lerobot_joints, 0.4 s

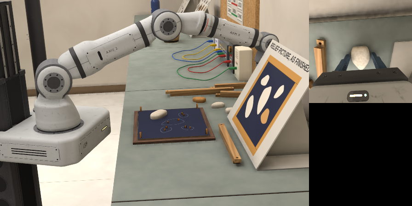R joints -30 63 46 0 70 10, 700 363 13, 0 0 -100, 34 -94 0, 68. Torso joints 411. Camera 816 -1291 533, -29 91 -30, 95 29 -5
{"j1.pos": -29.6, "j2.pos": 63.5, "j3.pos": 46.3, "j4.pos": -0.1, "j5.pos": 70.2, "j6.pos": 9.7, "grip.pos": 62, "t1.pos": 411.2}

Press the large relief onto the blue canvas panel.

{"j1.pos": -29.6, "j2.pos": 63.6, "j3.pos": 46.2, "j4.pos": -0.1, "j5.pos": 70.2, "j6.pos": 9.7, "grip.pos": 59, "t1.pos": 411.2}
